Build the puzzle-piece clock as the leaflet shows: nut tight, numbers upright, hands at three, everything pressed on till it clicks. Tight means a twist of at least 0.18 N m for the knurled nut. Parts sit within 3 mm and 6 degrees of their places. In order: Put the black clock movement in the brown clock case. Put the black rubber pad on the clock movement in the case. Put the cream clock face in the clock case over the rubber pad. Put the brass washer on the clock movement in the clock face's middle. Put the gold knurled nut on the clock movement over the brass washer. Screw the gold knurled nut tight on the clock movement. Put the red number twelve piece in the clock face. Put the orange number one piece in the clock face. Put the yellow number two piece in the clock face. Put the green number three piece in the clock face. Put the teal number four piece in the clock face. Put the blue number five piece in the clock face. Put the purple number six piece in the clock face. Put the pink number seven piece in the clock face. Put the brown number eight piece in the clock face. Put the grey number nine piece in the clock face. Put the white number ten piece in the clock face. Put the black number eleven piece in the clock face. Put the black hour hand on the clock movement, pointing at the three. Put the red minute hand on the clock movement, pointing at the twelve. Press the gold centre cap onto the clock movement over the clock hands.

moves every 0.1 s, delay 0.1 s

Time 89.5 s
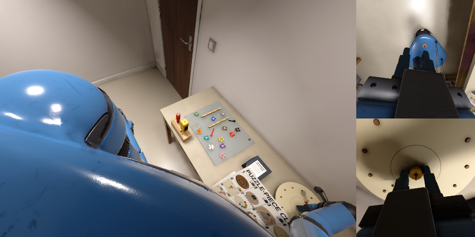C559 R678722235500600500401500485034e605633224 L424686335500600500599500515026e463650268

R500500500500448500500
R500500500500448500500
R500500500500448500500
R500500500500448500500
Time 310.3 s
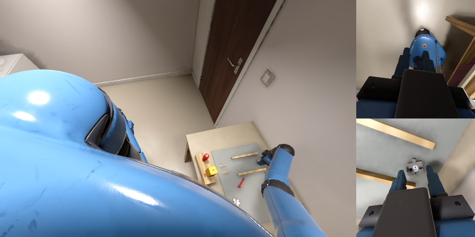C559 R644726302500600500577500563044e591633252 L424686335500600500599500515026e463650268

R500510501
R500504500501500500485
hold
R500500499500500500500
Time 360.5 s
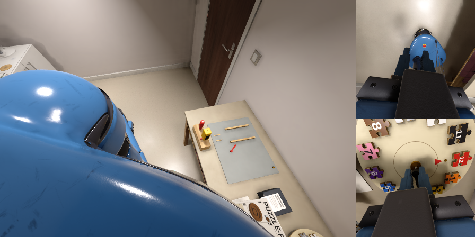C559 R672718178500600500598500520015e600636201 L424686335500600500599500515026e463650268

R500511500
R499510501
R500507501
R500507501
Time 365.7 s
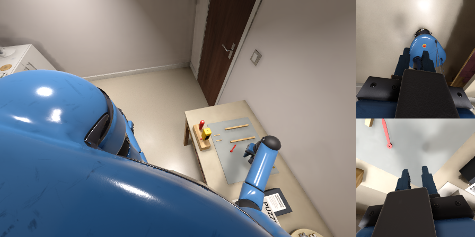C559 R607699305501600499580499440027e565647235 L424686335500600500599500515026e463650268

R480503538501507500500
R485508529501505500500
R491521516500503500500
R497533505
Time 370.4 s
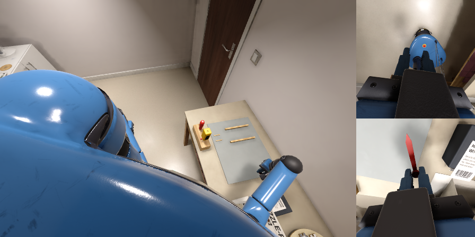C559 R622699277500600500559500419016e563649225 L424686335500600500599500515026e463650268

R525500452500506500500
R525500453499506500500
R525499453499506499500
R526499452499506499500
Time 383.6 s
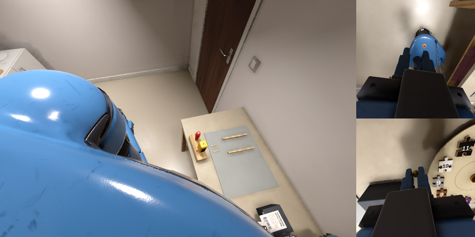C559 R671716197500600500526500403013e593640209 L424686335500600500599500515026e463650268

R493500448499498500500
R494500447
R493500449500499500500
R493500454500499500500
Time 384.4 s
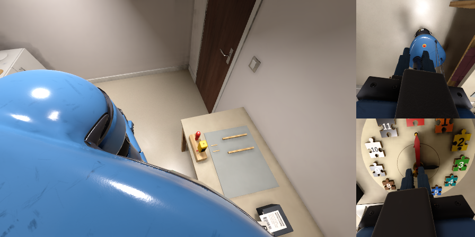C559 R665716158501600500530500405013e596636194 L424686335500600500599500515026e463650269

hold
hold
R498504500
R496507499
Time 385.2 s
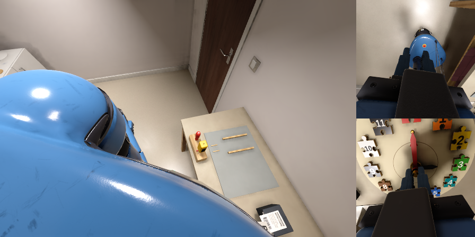C559 R664719157501600500530500405013e597636193 L424686335500600500599500515026e463650268

R499503500
R499503500500500501500
hold
hold
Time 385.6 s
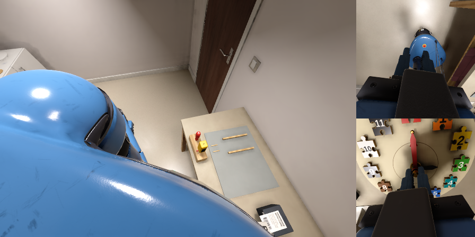C559 R665719157501600500530499405013e597635192 L424686335500600500599500515026e463650268

R499503500500500500507
hold
hold
hold
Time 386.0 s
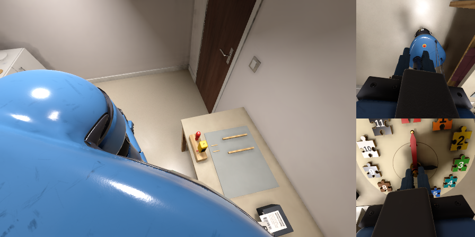C559 R665719157501600500530499405013e597635192 L424686334500600500599500515026e463650268

hold
hold
R500495500
R499489501
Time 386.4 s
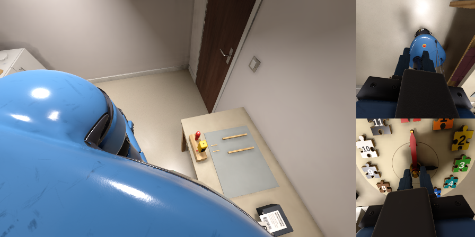C559 R664719157500600500530500405020e596636193 L424686335500600500599500515026e462650268

R498488501
R499492501
R500496500
hold
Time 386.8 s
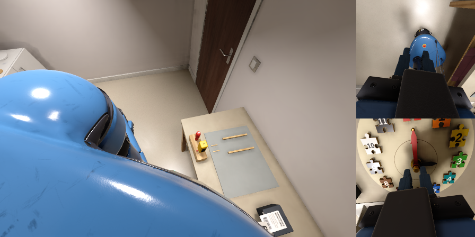C559 R664715157501600499530499405020e595637193 L424686335500600500599500515026e463650268

hold
R500500500500500500480
hold
R499500500
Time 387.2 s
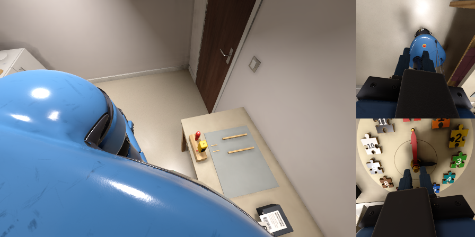C559 R664715157500600500530499405019e595637194 L424686335500600500599500515026e462650268

hold
hold
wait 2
R500501500
R500503500
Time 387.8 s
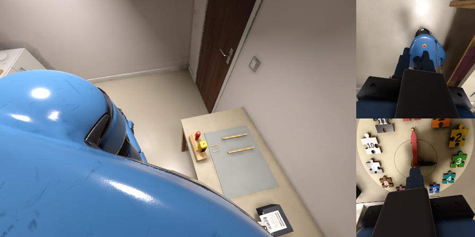C559 R663715157500600500530499405000e595637194 L424686335500600500599500515026e463650268

R500506500
R500507500
R500507500
R500508500
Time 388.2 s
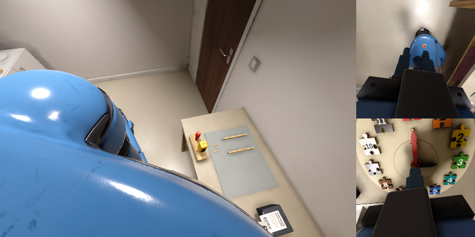C559 R664717157501600499530499405000e596636193 L424686335500600500599500515026e463650268

hold
hold
R500503500
R500495500
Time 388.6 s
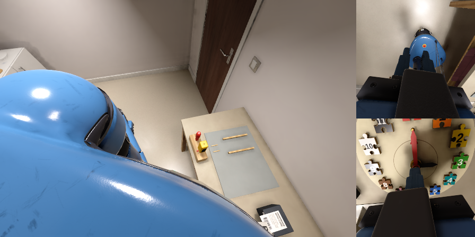C559 R664717157501600499530499405000e597636193 L425686334500600500599500515026e464650268

R500480500
R500467499
R496464496
R493467489500500501540
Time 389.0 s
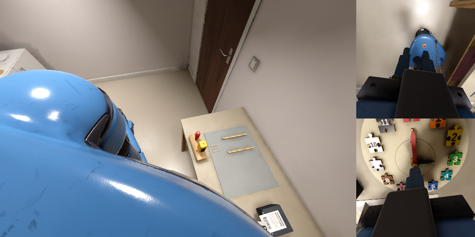C559 R663709157500600499530499405000e593638195 L424686335500600500599500515026e462650269

R487478478501500501540
R482489468501500500540
R480496463500500500540
R479499464500500500540
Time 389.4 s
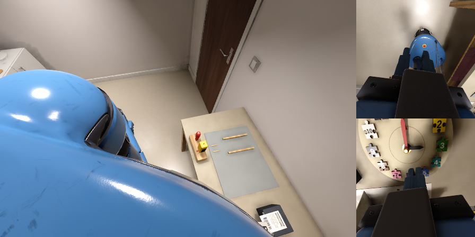C559 R658699148500600500530500405010e591638191 L424686334500600500599500515026e463650268

R483500474500500500540
R489500484499500500540
R495499493499500501540
hold
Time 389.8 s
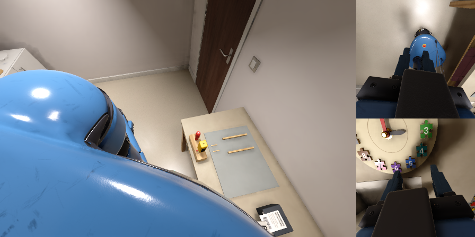C559 R651699136501600500530500405068e589638187 L424686335500600500599500515026e463650269

R501500500500500500500
hold
hold
hold
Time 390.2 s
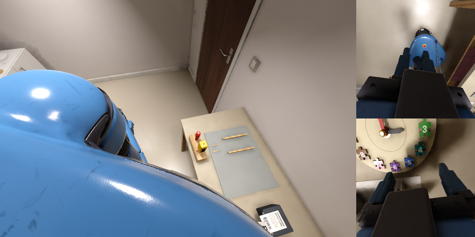C559 R651699135500600500530500405094e589637186 L424686335500600500599500515026e462650268

hold
hold
hold
hold
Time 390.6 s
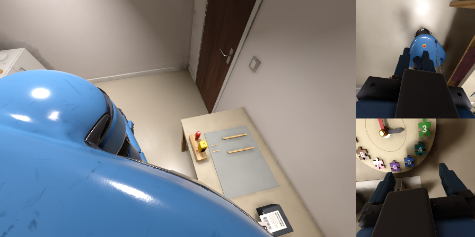C559 R651699136500600500530500405094e589637186 L424686335500600500599500515026e463650268

hold
hold
hold
hold
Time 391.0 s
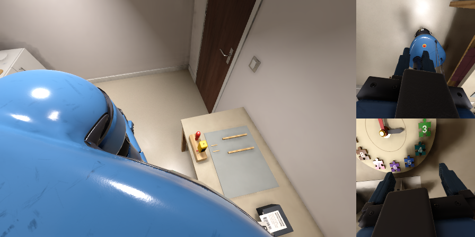C559 R651699136500600500530500405094e589637186 L424686335500600500599500515026e463650268

hold
hold
hold
hold
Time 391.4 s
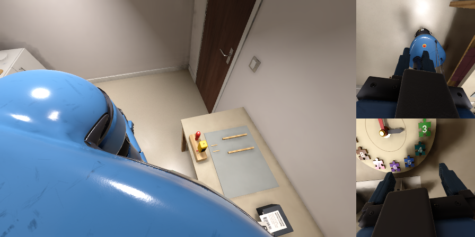C559 R651699136500600500530500405094e589637186 L424686335500600500599500515026e463650268

done
